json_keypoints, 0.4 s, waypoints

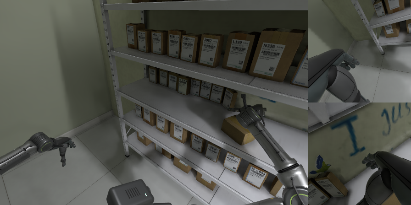R 509 -634 1000, 87 2 -49, 4 -100 4, 114, tips 18 -27 139, 25 138 140, 5 139 141, -15 138 137, -34 132 116. L 442 406 755, 0 0 -100, -100 0 0, 114, tips 18 13 147, 25 -124 148, 5 -124 149, -15 -125 145, -33 -123 122. Camera -238 -99 1515, 85 -2 -52, -4 -100 -2
{"right": {"points": [404.2, -636.4, 1058.2, 506.3, -567.2, 997.5, 511.7, -701.2, 1002.2], "thumb": [17.8, -27.0, 138.8], "index": [25.0, 138.3, 140.1], "middle": [5.0, 138.5, 140.6], "ring": [-15.0, 138.2, 136.7], "little": [-33.6, 132.2, 116.1]}, "left": {"points": [442.0, 405.6, 875.0, 375.0, 406.0, 755.0, 509.2, 406.1, 755.1], "thumb": [17.9, 12.6, 147.0], "index": [25.1, -124.1, 148.4], "middle": [4.8, -124.5, 149.1], "ring": [-14.9, -125.2, 144.7], "little": [-33.4, -122.9, 122.4]}}

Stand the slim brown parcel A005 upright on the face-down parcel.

{"right": {"points": [479.4, -675.6, 1033.2, 585.2, -596.3, 995.6, 600.4, -729.6, 996.7], "thumb": [18.0, -20.2, 142.9], "index": [24.9, 120.1, 149.5], "middle": [5.0, 120.3, 149.0], "ring": [-15.0, 120.2, 144.5], "little": [-33.5, 117.3, 125.4]}, "left": {"points": [441.9, 405.7, 875.0, 374.9, 405.9, 754.9, 509.1, 406.1, 755.1]}}
